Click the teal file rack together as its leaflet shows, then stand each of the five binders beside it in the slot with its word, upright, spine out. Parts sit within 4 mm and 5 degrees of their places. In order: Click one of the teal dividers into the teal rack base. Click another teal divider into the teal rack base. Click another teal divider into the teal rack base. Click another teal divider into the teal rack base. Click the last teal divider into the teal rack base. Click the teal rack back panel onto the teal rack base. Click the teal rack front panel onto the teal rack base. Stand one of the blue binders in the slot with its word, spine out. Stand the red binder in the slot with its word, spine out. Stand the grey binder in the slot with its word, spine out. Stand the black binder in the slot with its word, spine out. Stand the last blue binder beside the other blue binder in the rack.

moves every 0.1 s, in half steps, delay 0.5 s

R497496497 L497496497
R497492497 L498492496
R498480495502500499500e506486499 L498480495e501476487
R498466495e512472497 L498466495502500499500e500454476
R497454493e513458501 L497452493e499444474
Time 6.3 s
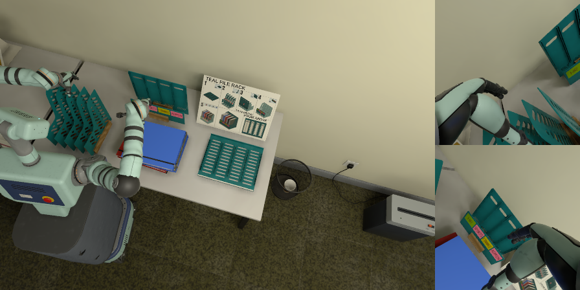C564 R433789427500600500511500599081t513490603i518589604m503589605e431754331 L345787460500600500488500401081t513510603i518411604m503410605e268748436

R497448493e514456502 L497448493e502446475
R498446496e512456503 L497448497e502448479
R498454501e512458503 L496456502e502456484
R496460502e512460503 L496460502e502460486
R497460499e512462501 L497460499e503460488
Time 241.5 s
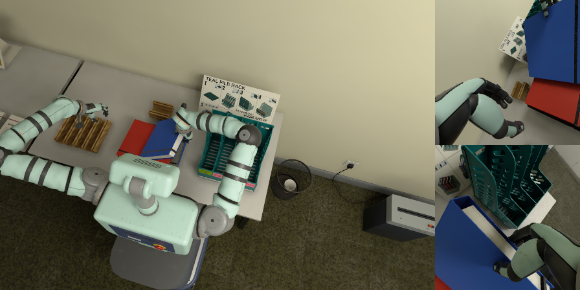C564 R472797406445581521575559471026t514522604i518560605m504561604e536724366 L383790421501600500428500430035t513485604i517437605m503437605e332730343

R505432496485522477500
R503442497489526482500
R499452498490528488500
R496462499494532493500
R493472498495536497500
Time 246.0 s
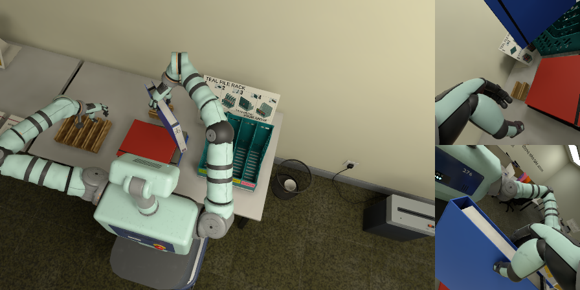C564 R458742409500600502412502452026t513522604i518560605m504561604e513707359 L383790421501600500428500430035t513485604i517437605m503437605e332730343

R501490496500506500500
hold
hold
R521496494500506500500
R546496495501512502500
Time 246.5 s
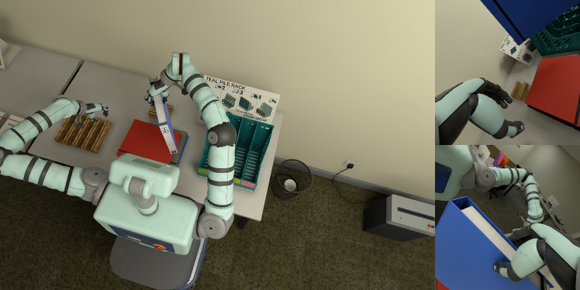C564 R456739410500600500403499476026t513522604i518560605m504561604e514703355 L383790421501600500428500430035t513485604i517437605m503437605e332730343

R576492497501520504500
R599492497501526504500t505533485
R612494498501528504500
R614494499499530502500
R612494498499530502500
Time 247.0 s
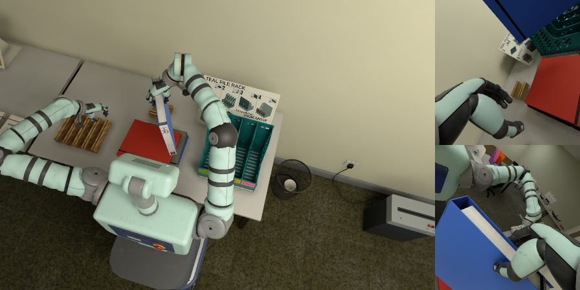C564 R460739410499600500402499481026t513522604i518560605m504561604e518701353 L383791422501600500428500430035t513485604i517437605m503437605e332730343

R605494498501530502500
R596496496501528502500
R584502497499522502500e551516473
R558524498501514502500e540520487
R531550500501508502500e526518497
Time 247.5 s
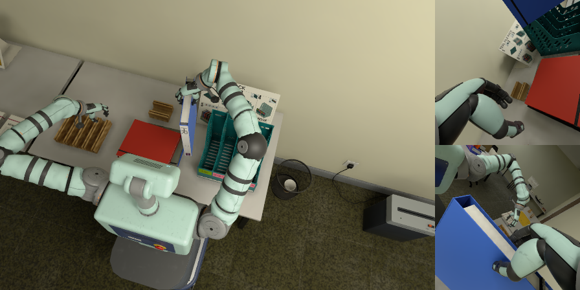C564 R490739410495600501400495509026t515522604i518561605m504561604e540698342 L383790421501600500428500430035t513485604i517437605m503437605e332730343

R510570499500504500500
R498580501
R499572502
R504558505t502532485
R508550508
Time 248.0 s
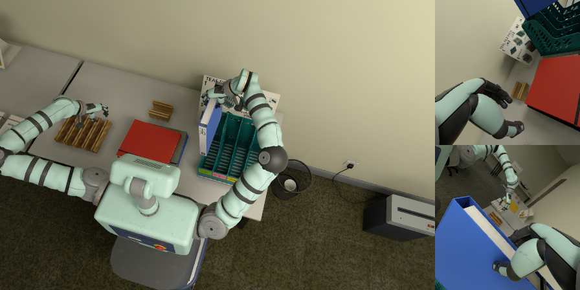C564 R509746411493600502404492527026t515522604i518561605m503561604e552702336 L383790421501600500428500430035t513485604i517437605m503437605e332730343

R509548510
R507548510
R505548509
R504548505
R503548503
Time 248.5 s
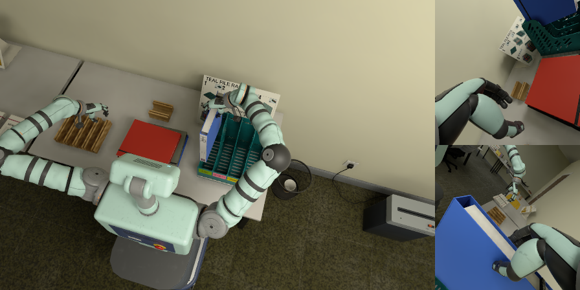C564 R509766413493600502404493527026t515522604i518561605m503561604e556708340 L383790421501600500428500430035t513485604i517437605m503437605e332730343

R502548499
R503546495
R502544493
R500542494
R498542494
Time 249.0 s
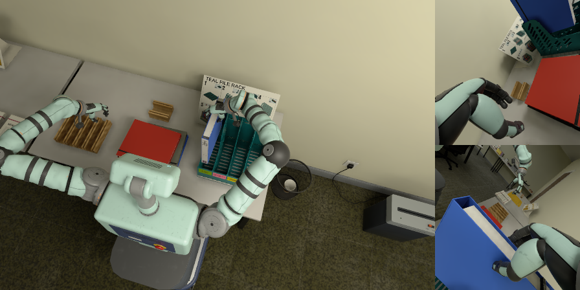C564 R510780416493600502404493527026t515522604i518561605m503561604e557714345 L383790422501600500428500430035t513485604i517437605m503437605e332730343

R498544494t501532485m500488496
R500544492
R501542489
R502540491
R500536492
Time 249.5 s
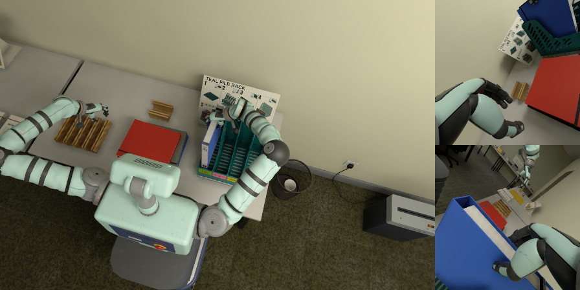C564 R510795416493600502404493527026t515522604i518561605m503561604e560722350 L383790421501600500428500430035t513485604i517437605m503437605e332730343

R498526494
R499512496
R501502496
hold
hold
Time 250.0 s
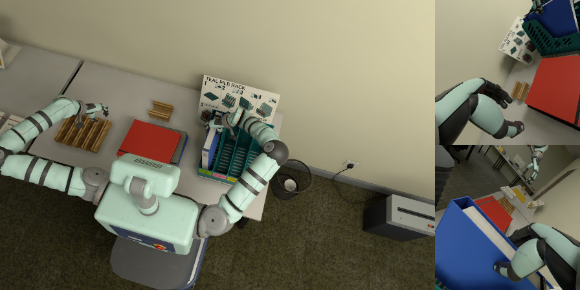C564 R510809414493600502404493527026t514522604i518561605m503561604e561728353 L383790421501600500428500430035t513485604i517437605m503437605e332730343

hold
hold
hold
R499492498
hold
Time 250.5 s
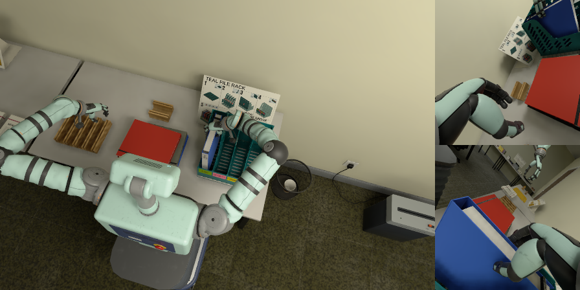C564 R510811414493600502404493527026t514522604i518561605m503561604e561730353 L383790421501600500428500430035t513485604i517437605m503437605e332730343

hold
R501494498
hold
hold
R499496498
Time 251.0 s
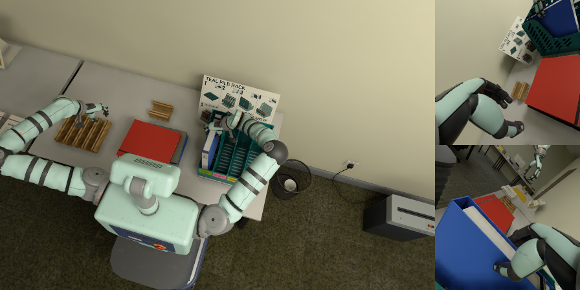C564 R510811414493600502404493527026t514522604i518561605m503561604e561730354 L383790421501600500428500430035t513485604i517437605m503437605e332730343

R496498501
R494502502
R494506502
R496506499
R497504497m501487495
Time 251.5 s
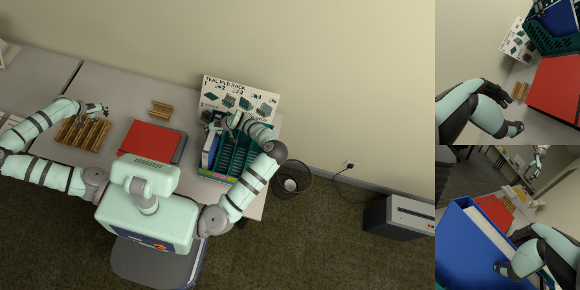C564 R510811414493600502404493527026t514522604i518561605m503561604e561730354 L383790421501600500428500430035t513485604i517437605m503437605e332730343

R497504497
R497502497
R497500497
R496500499
R496502499
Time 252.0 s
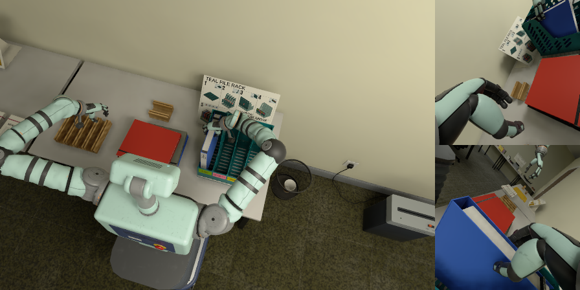C564 R508814415493600502404493527026t514522604i518561605m503561604e560732356 L383790422501600500428500430035t513485604i517437605m503437605e332730343

R498502499
R501502498
R501502496
R501500496
R503504495t502525490i499483495m500490496
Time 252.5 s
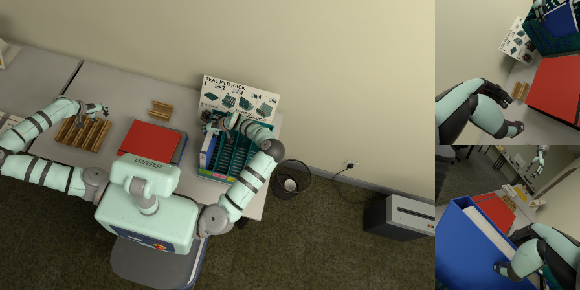C564 R507816416493600502404493527026t513522604i518561605m504561604e559733357 L383790421501600500428500430035t513485604i517437605m503437605e332730343

Rt501509498i500494499m500497499
Rt500499500i500501500m500501500
Rt500499500
Rt500499500i500502500m500502500
Rt500499500i500502500m500502500
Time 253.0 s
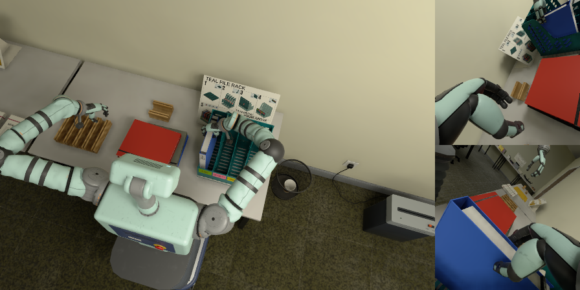C564 R507817416493600502404493527026t513522604i518561605m504561604e560734357 L383790421501600500428500430035t513485604i517437605m503437605e332730343

Rt500494500i500506500m500506501
Rt500489500i500507500m500507501
Rt500492500i500504500m500504500
Ri499500500m500500501
R501496498m500498500
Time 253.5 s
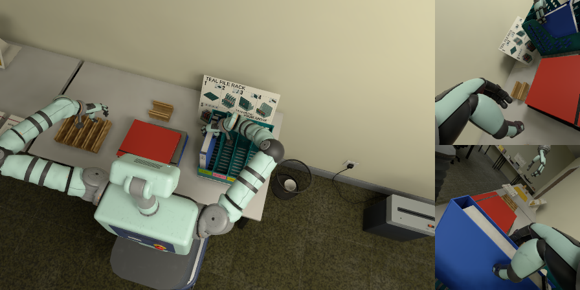C564 R507818416493600502404493527031t513519604i518563605m504564604e560735357 L383790421501600500428500430035t513485604i517437605m503437605e332730343

R501488498i500499500
R503476497t500500501
R503458495
R501444496e493466490
R499436498e490460486
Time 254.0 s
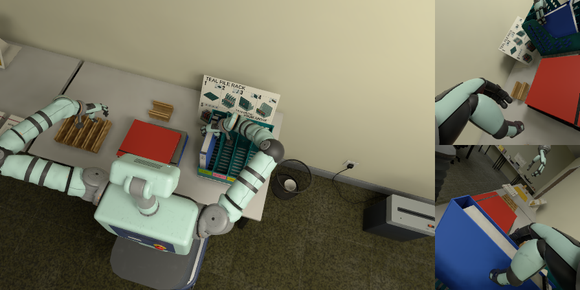C564 R507818416493600502404493527045t513511604i518568605m503568605e560735357 L383790421501600500428500430035t513485604i517437605m503437605e332730343

R500434500
R499444498
R499458498
R501478498
R501492498
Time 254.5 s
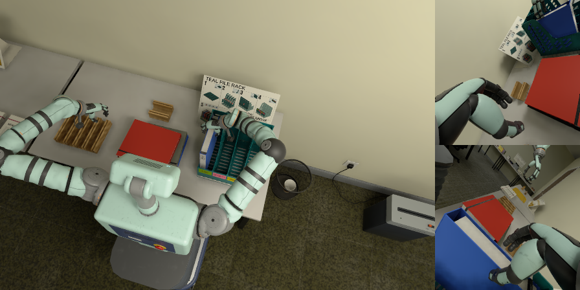C564 R507806415493600502404493527045t513510605i518568605m503567605e559726354 L383790421501600500428500430035t513485604i517437605m503437605e332730343

hold
hold
hold
hold
Lt513494501i501490500m501496502
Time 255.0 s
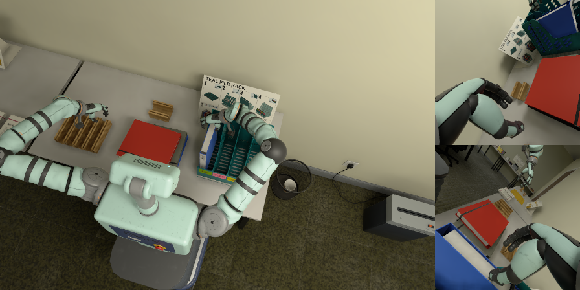C564 R507798416493600502404493527044t513511605i518568605m503567605e558722351 L383790421501600500428500430035t513485604i517437605m503437605e332730343

Lt535477494i502472497m500479503
Lt543459481i504454485m500459498
Lt530447467i504458480m500447484
Lt504448462i503473482m501460482
Lt489465474i502487489m501476483
Lt491485488i500496496m500494495
Lt496498500i497508507m500506505
Lt497512508i492533521m499540517
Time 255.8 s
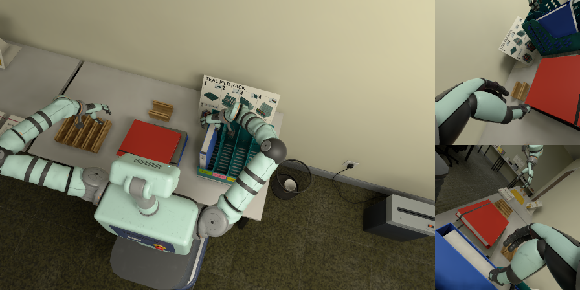C564 R507798416493600502404493527044t513511605i518568605m503567605e558722351 L383790421501600500428500430042t553457595i520400598m503406607e332730343

Lt489523511i493559522m500575500
Lt479534506i496566512m501574472
Lt472536496i499544502m502546460
Lt480526496i501522497
Lt489514495i500505499
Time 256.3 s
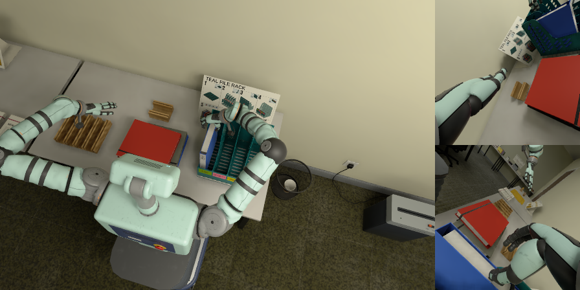C564 R507798416493600502404493527044t513511605i518568605m503567605e558722351 L383790421501600500428500430023t551416564i521384586m504377591e332730343

Lt496505498i500502499m501501494
Lt497503498i500504499 B500501500
B500510500
B500525500
B501538500
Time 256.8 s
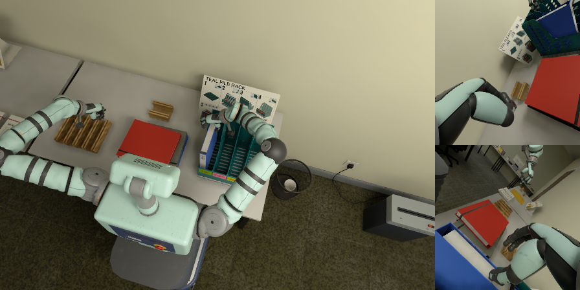C564 R507798416493600502404493527044t513511605i518568605m503567605e558722351 L383790421501600500428500430000t524457571i514455606m505462568e332730343

B501545500
B501545500
B500535500
R513498494 B500519500
hold
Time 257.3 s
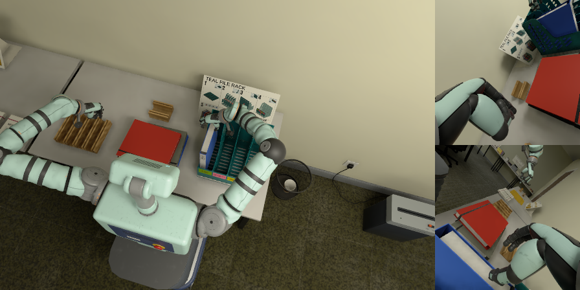C564 R502798417492600502404492527044t513511605i518568605m503567605e548722355 L379789423500600500428500430000t518463568i514459605m506463562e323730346

hold
hold
hold
hold
hold
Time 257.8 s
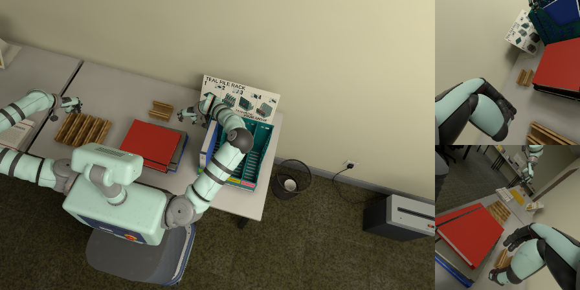C564 R480797423494600502404494527044t513511605i518568605m503567605e535722358 L356791429502600500428501430000t518463568i514460605m506463562e308730351

hold
hold
hold
Ri500501500m500501500 L507498496
R497498497504492499500t500494500i500506500m500507500 L510508497501504498500
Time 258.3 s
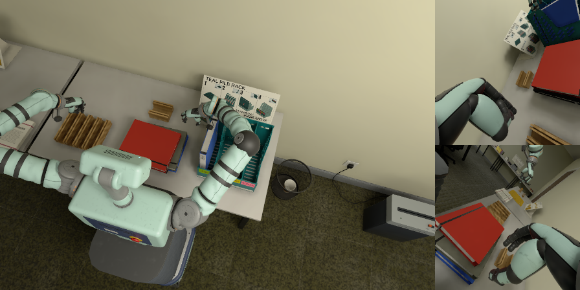C564 R483798423493600502404493527044t513511605i518568605m503567605e534722359 L359791429501600500428500430000t518463568i514460605m506463562e308730350

R490500494508484498500t500488500i500512500m500512500 L522520498501510496500
R489504489512474497500t500488500i500511500m500512500 L545534496502518491500
R489508484515462496500m500507500 L563546495503524489500
R489508482519456495500 L574554496503528487500
R491508482519454495500 L579558499504530486500
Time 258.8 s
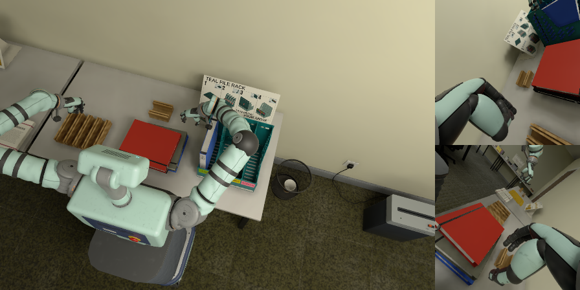C564 R483798423493600502404493526045t513510605i518568605m503568605e534722359 L360791428501600500428500431000t518463568i514460605m506463562e308731351

R489508482519454495500 L582558496504532484500
R487508483521454494500 L583558493504532484500
R486508481521452492500 L576562495504528486500
R486508481519452493500 L564564499505524488500
R489508482519454495500 L545566498504518491500
